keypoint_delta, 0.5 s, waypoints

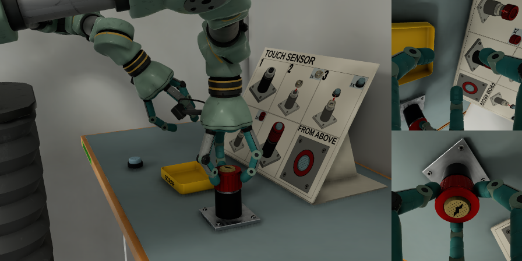R 44 321 870, 0 100 0, 74 0 67, 45, tips 0 -30 146, 27 16 146, -27 15 146. L -36 266 1117, 59 78 19, 31 -44 84, 60, tips 0 38 146, 33 -19 147, -33 -19 147. Base. Camera 409, -1 26 97, 100 4 0

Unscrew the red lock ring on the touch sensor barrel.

R501499500510501511489501489t500510497i485492494m516493494 L500500500501498504499502496t500500500i500500500m500500500 B500500500
